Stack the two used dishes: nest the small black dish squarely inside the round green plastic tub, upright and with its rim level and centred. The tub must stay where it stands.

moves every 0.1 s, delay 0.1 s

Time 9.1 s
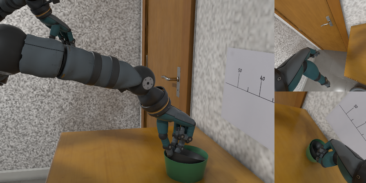C512 R524569403505600500581496558000t517539624i524553625m508551625r490543556l478542551e446504357 L431511492500600500443500418096t515512623i521394624m504394625r487393622l472396602e361475510

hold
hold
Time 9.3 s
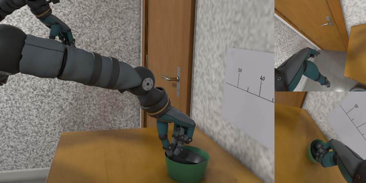C512 R524569403505600500581496558000t517539624i524553625m508550625r490543556l478542551e446504357 L431511492500600500443500418096t515512623i521394624m504394625r487393622l472396602e361475510

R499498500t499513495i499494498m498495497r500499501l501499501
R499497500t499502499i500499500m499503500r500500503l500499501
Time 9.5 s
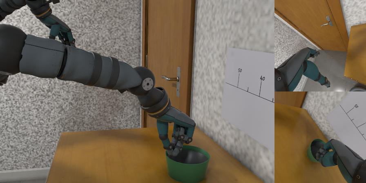C512 R524569403505600500581496558000t517543623i523551625m507546623r490543556l478542551e446504357 L431511492500600500443500418096t515512623i521394624m504394625r487393622l472396602e361475510

R499497500t498494501i500504500m500509502r500499505l501497504
R498497500t498488501i501511501m500514502r500497505l500499504
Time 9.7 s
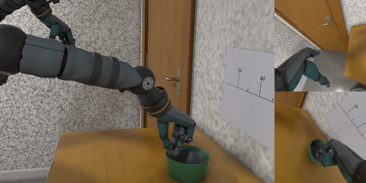C512 R524568403505600500581496558000t517542623i524551625m507547623r490543557l478541552e446504357 L431511492500600500443500418096t515512623i521394624m504394625r487393622l472396602e361475510

R498496500t499483501i501514501m500517502r500498506
R498494499t499484501i500516501m500516501r500500503l500500502
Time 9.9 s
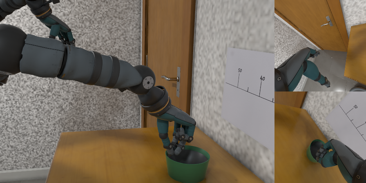C512 R524568403505600500581496558002t516538624i524555625m507554624r490542560l478539554e446504357 L431511492500600500443500418096t515512623i521394624m504394625r487393622l472396602e361475510

R498487499t500491500r500501503
R498477499i499505499m500505500r500500502l500500502
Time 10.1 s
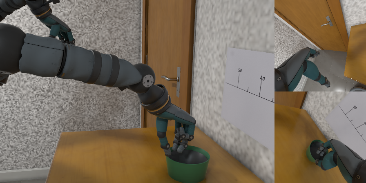C512 R524567403505600500581496558023t515527624i525565626m507565625r490541563l478540556e446504357 L431511492500600500443500418096t515512623i521394624m504394625r487393622l472396602e361475510

R495467494
R492459488l501500502e489499493
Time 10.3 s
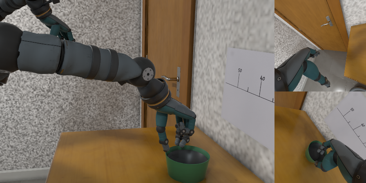C512 R524562403505600500581496558031t515524624i524570626m507570625r490541565l478539557e445503356 L431511492500600500443499418096t515512623i521394624m504394625r487393622l472396602e361475510

R490460483r500499501e487500492
R489467481e488497494
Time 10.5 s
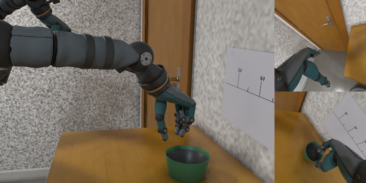C512 R522553400505600500581496558031t515523624i524570625m507570625r490541565l478540558e442502355 L431511492499600500443499418096t515512623i521394624m504394625r487393622l472396602e361474510

R491477485l500500501
R494485491
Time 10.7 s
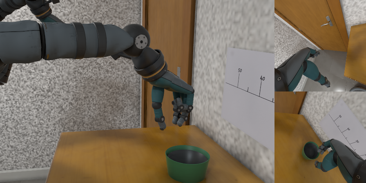C512 R520546396505600500581495558032t515523624i524570625m507570625r490540566l479539559e439501353 L431511492500600500443500418096t515512623i521394624m504394625r487393622l472396602e361475510

R496491495
R497494496
